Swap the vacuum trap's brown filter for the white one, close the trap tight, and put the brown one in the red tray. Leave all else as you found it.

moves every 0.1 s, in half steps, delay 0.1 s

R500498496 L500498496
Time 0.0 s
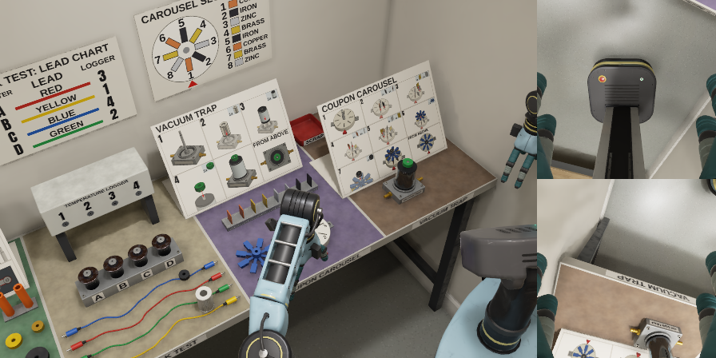C546 R657777530500600500438500421112t519434631i519566631m481566631r481434631e677718456 L507768443500600500562500579112t519566631i519434631m481434631r481566631e491732370

R496500498
R482508499498502504500
R454522500493504510500e492526523
R415538503489506517500e483540543 L500500498
R373548504484506521500e471556558
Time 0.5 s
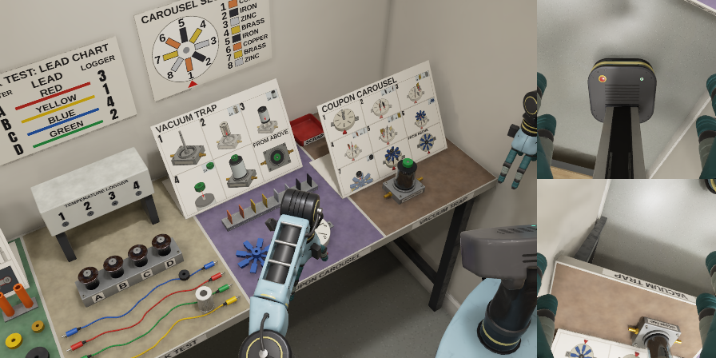C546 R654779530498600498438497422112t519434631i519566631m481566631r481434631e676719457 L507768442500600500562500579112t519566631i519434631m481434631r481566631e491732370

R331548503478506524500e454566573
R294536496476504524500e433566587
R260516485474502522500e411556593
R240488470475500516500e384542595
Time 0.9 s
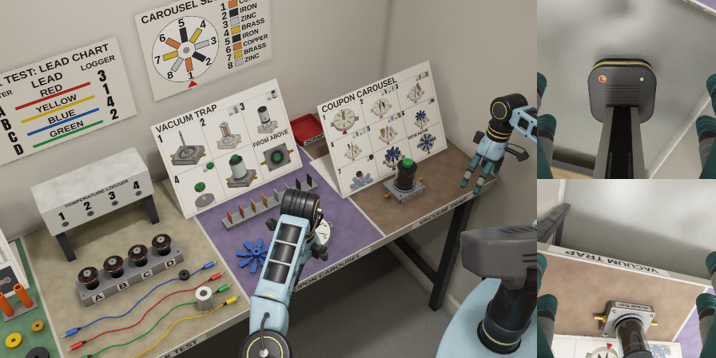C546 R628787531485598487436480426112t519434631i519566631m481566631r481434631e669730469 L507768443500600500562500579112t519566631i519434631m481434631r481566631e491732370

R227458453477496510500
R228426433484494503500
R244398416492494495500
R269378402501496488500
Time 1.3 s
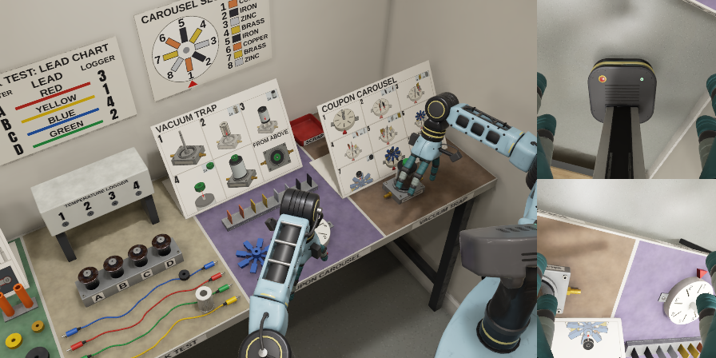C546 R582782525479594473439466428112t519434631i519566631m481566631r481434631e647736485 L507768443500600500562500579112t519566631i519434631m481434631r481566631e491732370

R300366392511498483500e342390516 Le500500504
R332364389520500479500e360356491
R366362391528506480500e380346471
R395368400534512481500e393372458
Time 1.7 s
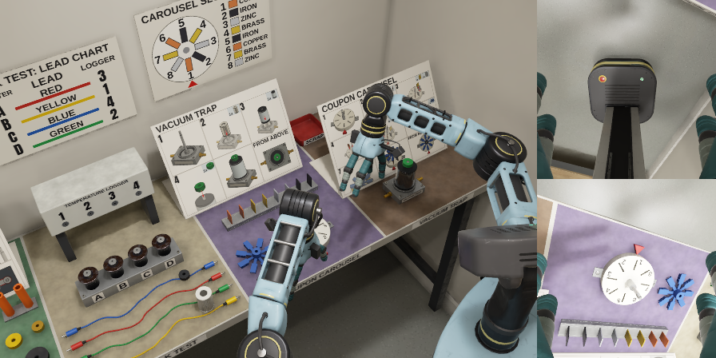C546 R545762508489596475439474426112t519434631i519566631m481566631r481434631e620726490 L507769443500600500562500579112t519566631i519434631m481434631r481566631e491731370

R425396412531512486500e417406453
R447420430527510490500e435428457
R466442447521508494500e455448464
R481464466512504497500
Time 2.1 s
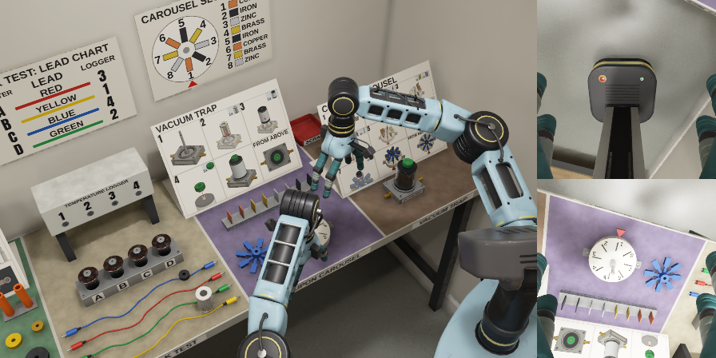C546 R530742493498600494432495427112t519434631i519566631m481566631r481434631e604707483 L507768442500600500562500579112t519566631i519434631m481434631r481566631e491731370

R491482481506502498500
hold
hold
hold
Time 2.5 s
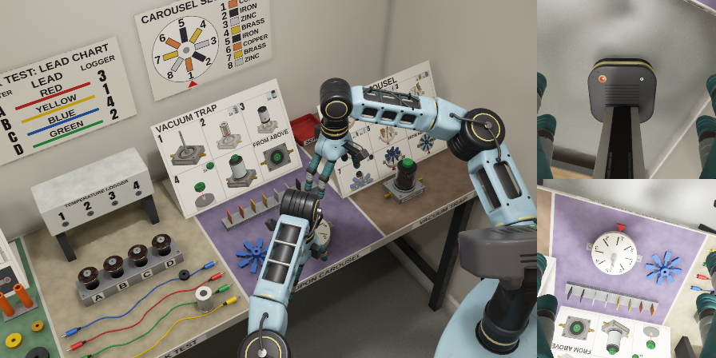C546 R527738489500600500430500428112t519434631i519566631m481566631r481434631e601703480 L507768443500600500562500579112t519566631i519434631m481434631r481566631e491731370

hold
hold
hold
R502498494
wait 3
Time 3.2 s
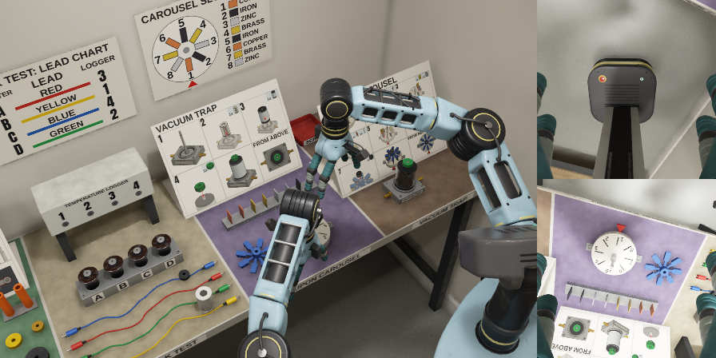C546 R527738489500600500430500428112t519434631i519566631m481566631r481434631e601703480 L507768443500600500562500579112t519566631i519434631m481434631r481566631e491731370

hold
B502499497
B508496488
B517491477
B525486466
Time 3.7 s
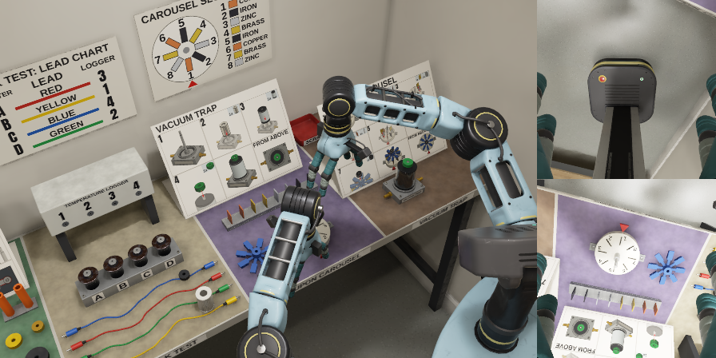C546 R529737491500600500429500430112t519434631i519566631m481566631r481434631e602703481 L508768446500600500563500577112t519566631i519434631m481434631r481566631e491731373

B532482455
B538479446
B544476439
B548473433
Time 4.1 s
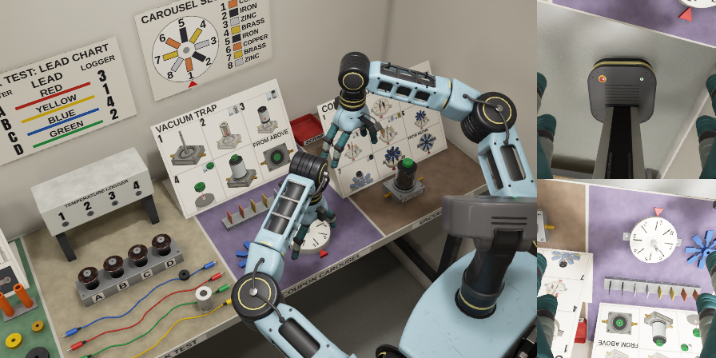C546 R541738516500600500420500441112t519434631i519566631m481566631r481434631e611703493 L514769474500600500574500568112t519566631i519434631m481434631r481566631e487731400

B550471429
B550470427
B550470428
B549471430
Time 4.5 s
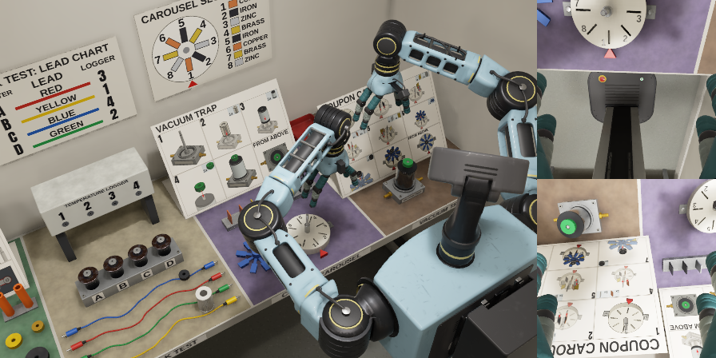C546 R566738548500600500409500459112t519434631i519566631m481566631r481434631e629703510 L530769512500600500586500551112t519566631i519434631m481434631r481566631e488731444

B547474434
B542476440
B537479448
B530483457
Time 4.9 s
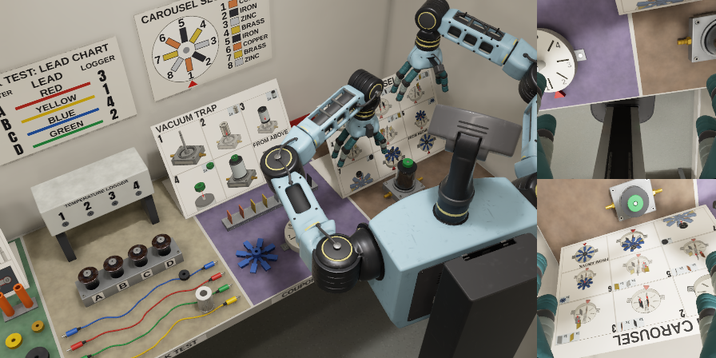C546 R594738571500600499403500477112t519434631i519566631m481566631r481434631e650703523 L552769543500600499594500534112t519566631i519434631m481434631r481566631e498731486

B523488468
B515493479
B507497491
hold
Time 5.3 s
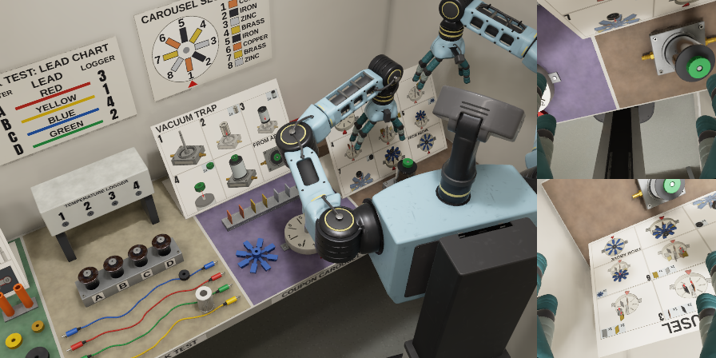C546 R608738580500600499401500485112t519434631i519566631m481566631r481434631e661703527 L564769555500600500597500525112t519566631i519434631m481434631r481566631e506731506

hold
hold
hold
hold
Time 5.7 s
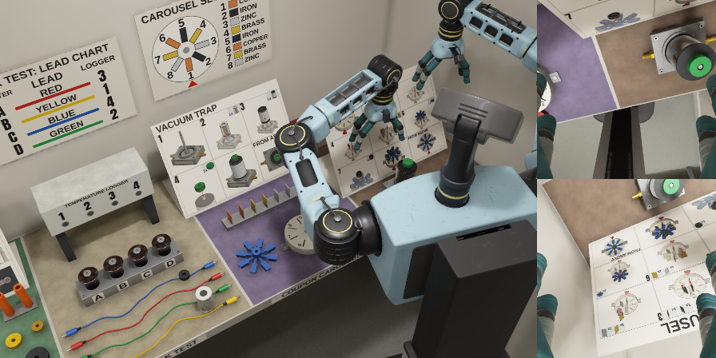C546 R608738579500600500401500485112t519434631i519566631m481566631r481434631e661703528 L563768555500600500597500525112t519566631i519434631m481434631r481566631e507731507

hold
hold
hold
E506502
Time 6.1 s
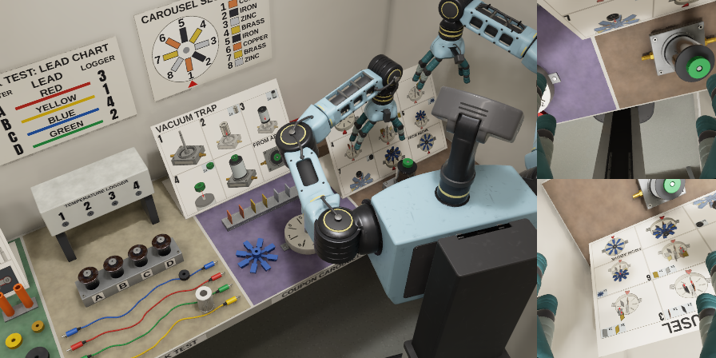C546 R608738579500600500401500485112t519434631i519566631m481566631r481434631e661703528 L564768555500600500597500525112t519566631i519434631m481434631r481566631e507731507

E525507
E556514
E590523
E619530
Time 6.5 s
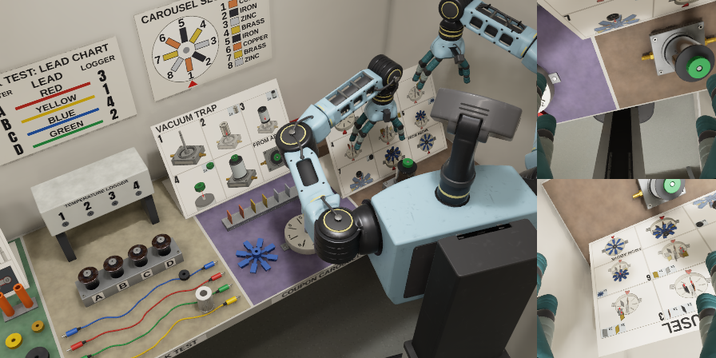C546 R608738579500600500401500485112t519434631i519566631m481566631r481434631e661703528 L564768555500600500597500525112t519566631i519434631m481434631r481566631e507731507

E638535
E644537
E637536
E618531
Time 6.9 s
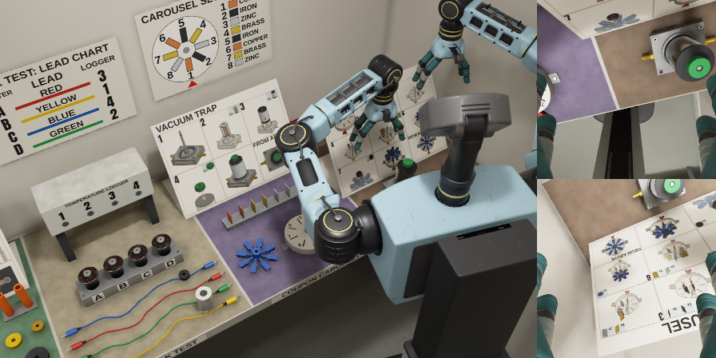C546 R608738579500600500401500485112t519434631i519566631m481566631r481434631e661703528 L564768555500600500597500525112t519566631i519434631m481434631r481566631e507731507

E587523
E552513
hold
hold
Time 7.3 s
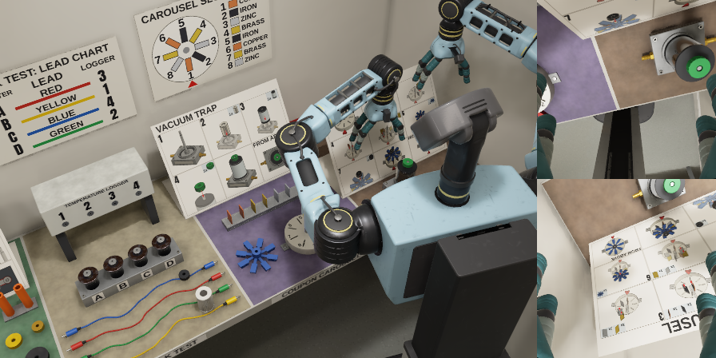C546 R608738579500600500401500485112t519434631i519566631m481566631r481434631e661703528 L564768555500600500597500525112t519566631i519434631m481434631r481566631e507731507

hold
hold
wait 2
R499500497500532500500t500507500i500493500m500493500r500507500 L480502482500492500500t500493500i500507500m500507500r500493500e475494491
R499500497500562500500t500512500i500488500m500488500r500512500e494496499 L460506466500484500500t500488500i500512500m500512500r500488500e447492484
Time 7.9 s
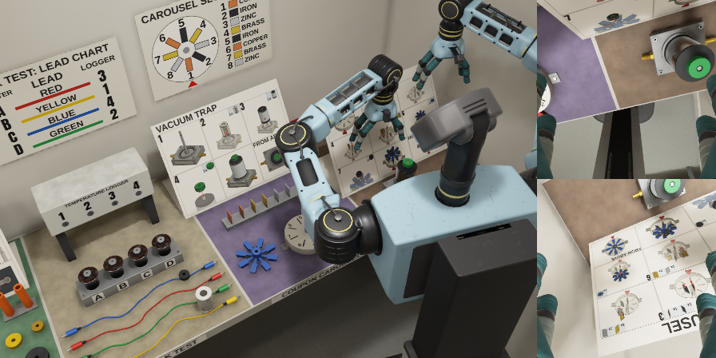C546 R608738579500600500401500485112t519434631i519566631m481566631r481434631e661703528 L564768555500600500597500525112t519566631i519434631m481434631r481566631e507731507

R498498496500586500500t500511500i500489500m500489500r500511500 L432510445500472500500t500488500i500512500m500512500r500488500e418488467
R496496495501592498500t500511500i500489500m500489500r500511500 L412512429500462500500t500489500i500511500m500511500r500489500e397486450
R498498496501594498500t500511500i500489500m500489500r500511500 L400516417500456500500t500489500i500511500m500511500r500489500e389494437
R499500495500590500500t500511500i500489500m500489500r500511500 L396516413498454499500t500489500i500511500m500511500r500489500e394504428
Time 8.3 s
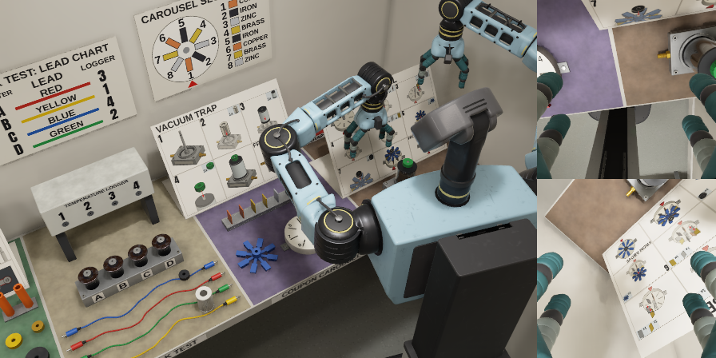C546 R608738579500600500404500528090t519448631i519553632m481553632r481447632e661701527 L554770548500600501592500539089t519552631i519447631m481447631r481553631e494729501

R494512490500570500500t500510500i500490500m500490500r500510500 L396516413498454499500t500489500i500511500m500511500r500489500e398508416
R487528483500548500500t500504500i500496500m500496500r500504500 L395516414497454501500t500496500i500510500m500510500r500489500e405512409
R477548471500538500500t500504500i500496500m500496500r500504500 L396518413497454501500t500495500i500504500m500504500r500496500
R471562463500538500500i500496500m500496500r500504500 L396518413497454501500i500504500m500504500r500496500
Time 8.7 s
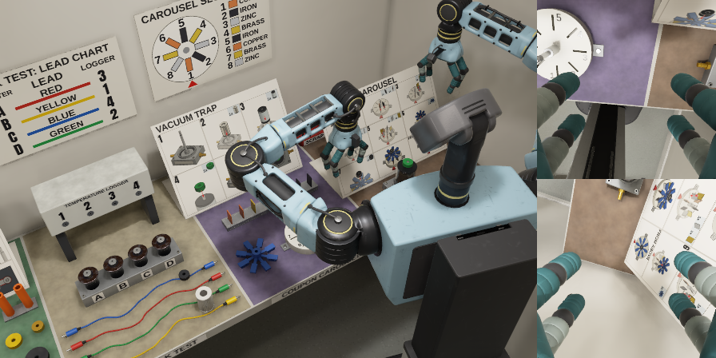C546 R607740578500600500426501567066t519460631i519542632m481542632r481458632e661701526 L536773533500600501578499562064t519540631i519460631m481460631r481540631e476730487

R466572458500542500500t500509499i500486499m500486499r500514499 L395518413497454501500t500490499i500513498m500513498r500487498
R465576457500544500500t500501500i500498500m500497500r500502500 L395516413497454501500t500499500i500503500m500503500r500498500
R465576457500546500500 L395516414497454501500t500501500r500501500
R465576457500546500500i500504500m500504500r500496500e494508506 L396516415497452501500
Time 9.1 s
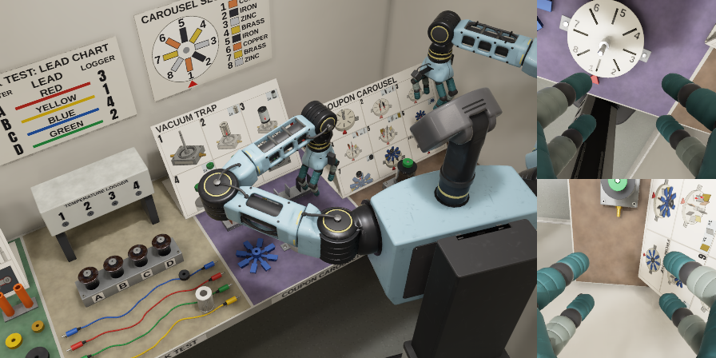C546 R601752572501600500444501583052t519466631i519534631m481534631r481466631e663703527 L518776519500600501559499581049t519533631i519468631m481468631r481532631e462733467

R465576457501546503500e489506507 L397518414497452501500
R465576457501544503500 L397518414497454501500
R466576455499544502500 L397516414497454501500
R468576459500542500500 L397516414497454501500
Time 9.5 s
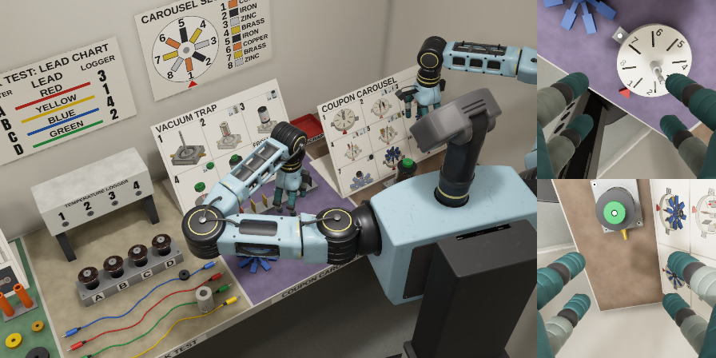C546 R594765565501600500469500595059t519463631i519538631m481538631r481462631e661704528 L500779504501600501534499594055t519536631i519465631m481465631r481536631e457734441

R477574468500532500500 L397516414499454502500
R486564480501520503500 L396516413498454503500
R496542491 L397516414498454503500
L397516414499454502500e553498399
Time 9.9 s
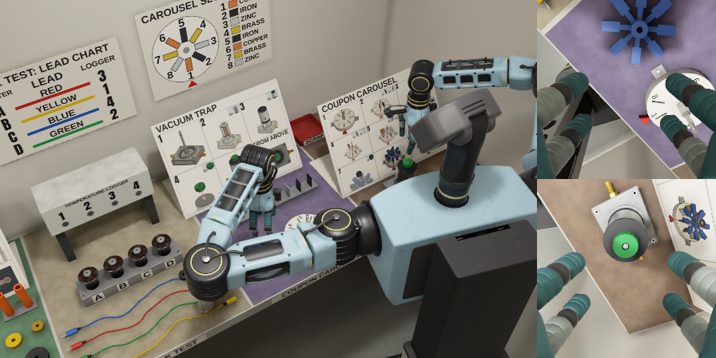C546 R589778559501600500489500599059t519463631i519538631m481538631r481462631e658706530 L482782490501600501508499600055t519536631i519465631m481465631r481536631e462733416

L397516414499454502500
R503500499500500500500 L396516413499452502500
L395516413499454502500
L397518414499454502500
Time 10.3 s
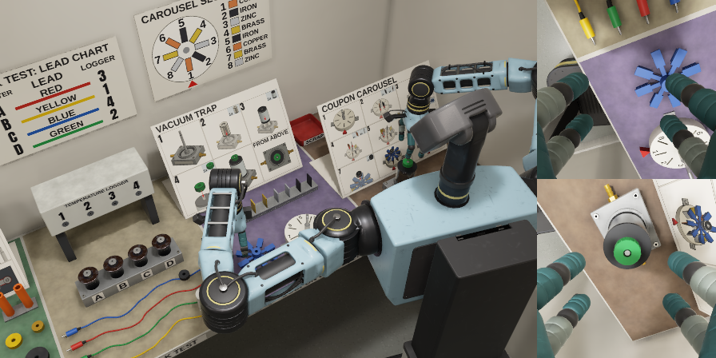C546 R589781559500600500491500600059t519463631i519538631m481538631r481462631e658707531 L464785476501600501480500598055t519536631i519465631m481465631r481536631e471732399

L403530419499456502500e534496464
Re497494498 L414544428498460503500e523502476
L442554448498474503500
L468552470498486503500
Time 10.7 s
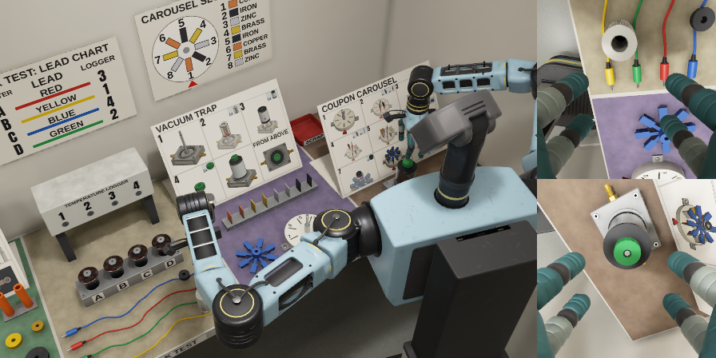C546 R589781559500600500491500600059t519463631i519538631m481538631r481462631e658708531 L447791462501600501455500589055t519536631i519465631m481465631r481536631e478732392

L489538487
hold
hold
hold
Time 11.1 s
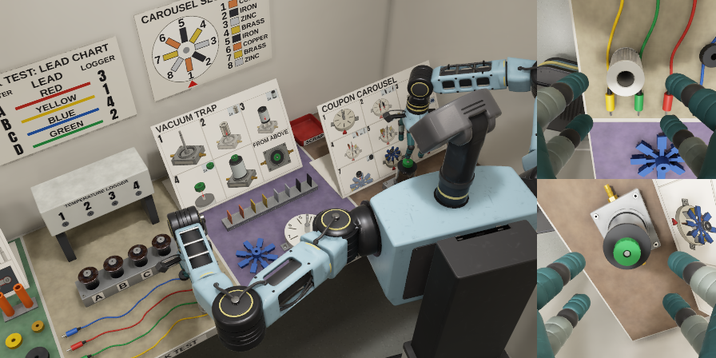C546 R589781559500600500491500600059t519463631i519538631m481538631r481462631e658707531 L443798459500600500450500587055t519536631i519465631m481465631r481536631e478731391

hold
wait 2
R504500500 L504496498
hold
hold
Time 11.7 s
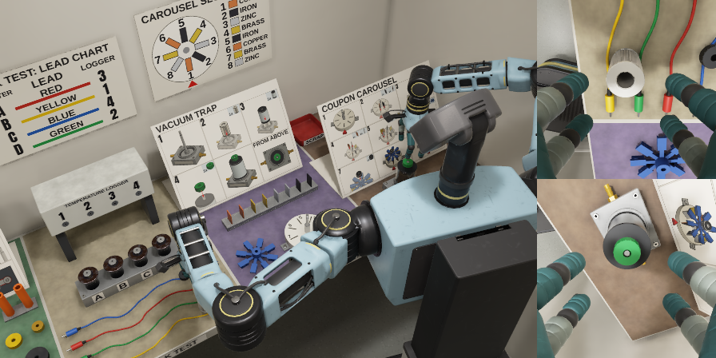C546 R589781559500600500491500600059t519463631i519538631m481538631r481462631e658707531 L443798459500600500450500587055t519536631i519465631m481465631r481536631e478731391

hold
R503498499
hold
R503502499t500506500i500494500m500494500r500506500
R501520498t500512500i500488500m500488500r500512500
R501542498t500512500i500488500m500488500r500512500
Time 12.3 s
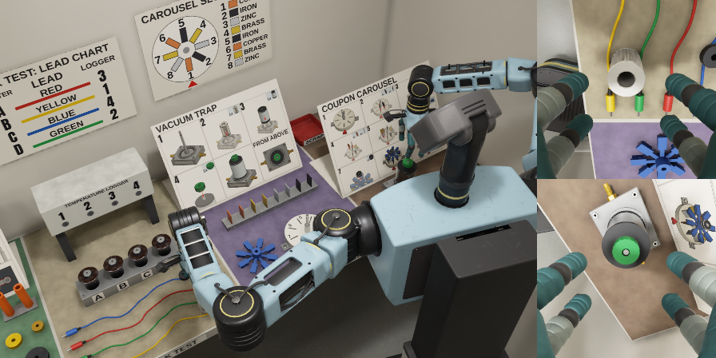C546 R589781559500600500491500600054t519466632i519535631m481535631r481465631e658707531 L443798458500600500450500587055t519536631i519465631m481465631r481536631e478731391

R501566498t500513500i500488500m500488500r500512500
R501576498502500501500t500503499i500497499m500496499r500503499
R502568497t500506498i500491498m500491498r500509498
R502550497t500506500i500494500m500494500r500506500e491516508
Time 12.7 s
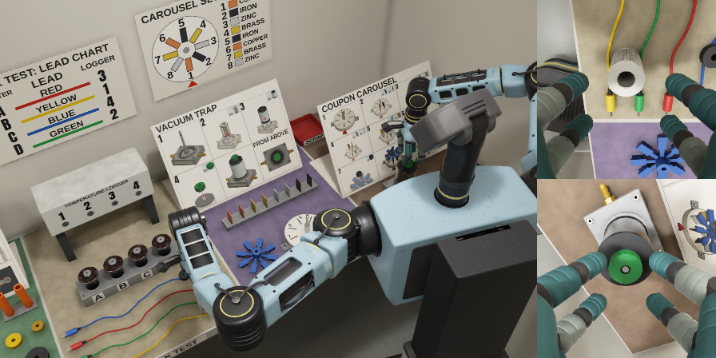C546 R589792559500600500491500600030t519478631i519524631m481524631r481476631e657711533 L443798458500600500450500587055t519536631i519465631m481465631r481536631e478731391

R502528497t500504500i500496500m500496500r500504500e494504503
Rt500503501i500496501m500497501r500504501
Rt500504500i500496500m500496500r500504500
Rt500505500i500495500m500495500r500505500
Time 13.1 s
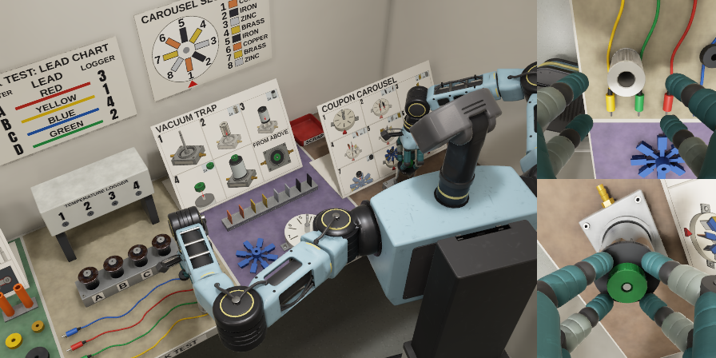C546 R589797559500600500491500600019t519483631i519518631m481518631r481482631e655713534 L443798458500600500450500587055t519536631i519465631m481465631r481536631e478731391

Rt500505500i500495500m500495500r500505500
Rt500505500i500495500m500495500r500505500
Rt500505500i500495500m500495500r500505500
Rt500499500i500495500m500495500r500505500
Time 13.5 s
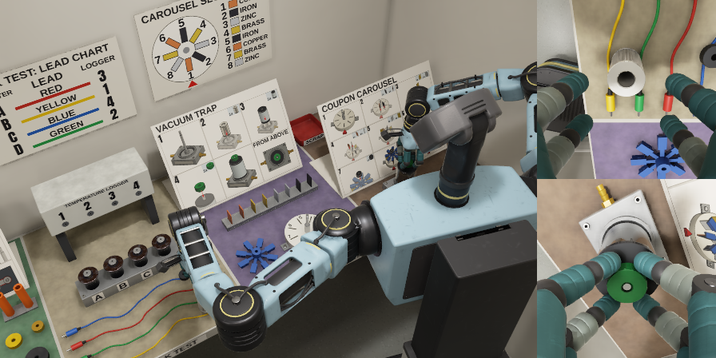C546 R589797559500600500491500600008t519489631i519513631m481512631r481488631e655713534 L443798458500600500450500587055t519536631i519465631m481465631r481536631e478731391

Rt500499500i500500499m500500499r500505500
Rt500504498i500496498m500496498r500503498
R503500499500490500500t500509497i500491496m500492496r500507496
R503500499500450500500t500509497i500489496m500489496r500509496
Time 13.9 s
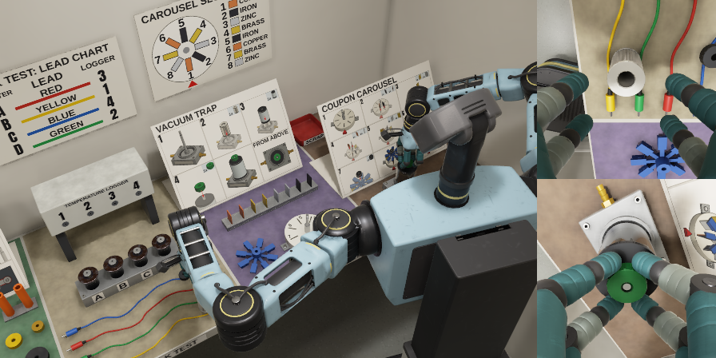C546 R589797559500600500490500600006t519490631i519512631m481511631r481490631e655713534 L443798458500600500450500587055t519536631i519465631m481465631r481536631e478731391

R503498499500406500500r500509496
R503498499500376500500i500489496r500509496e505514503
R503498499500366500500t499507497i500488495m500490496r500510496
R503498499500364500500t499508497i500486494m500489495r500511495
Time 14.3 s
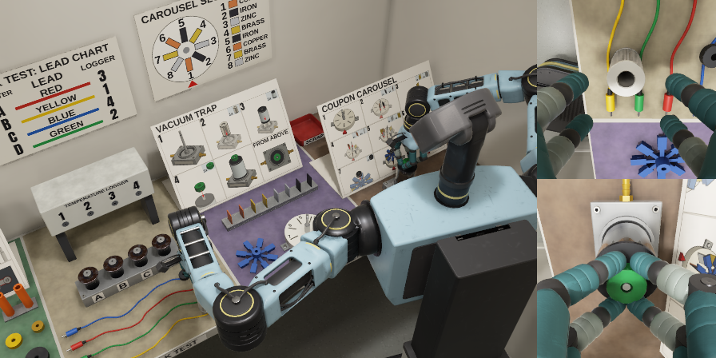C546 R589797559500600500440500580002t519492630i519510631m481508630r481492630e656715534 L443798458500600500450500587055t519536631i519465631m481465631r481536631e478731391

R503498499500362500500t499508496r500512494e505514503
R503498499500362500500t499508496i500485493m500488494
R503498499500362500500t499508496
R503498499500364500500e503510502
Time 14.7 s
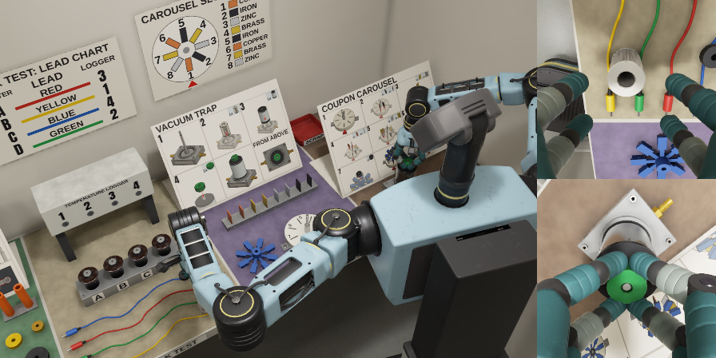C546 R589797559500600500401500511000t519493630i519510631m481507630r481493630e658717535 L443798458500600500450500587055t519536631i519465631m481465631r481536631e478731391

R503498499500364500500
R504496498500362500500
R504496498500362500500e504508500
R504496498500362500500
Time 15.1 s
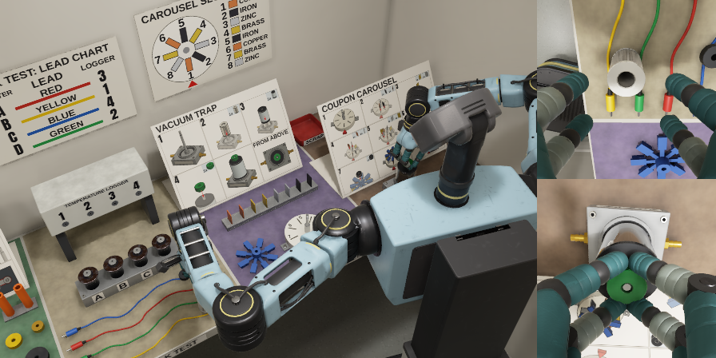C546 R589797559500600500425500434000t520494630i519509630m481507630r481493630e659720535 L443798458500600500450500587055t519536631i519465631m481465631r481536631e478731391

R504496498500362500500
R504498498500362500500e502508501
R504498498500362500500
R504496498500362500500
